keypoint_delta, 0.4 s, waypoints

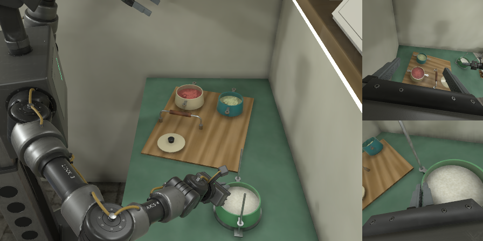R 134 883 743, 54 61 59, 69 9 -72, 5. L -116 511 1342, 84 51 -19, -22 -1 -98, 110. Base. Camera 947, 0 63 78, 100 1 0

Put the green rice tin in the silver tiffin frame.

R500500500491499509509501491 L500500500 B500500500
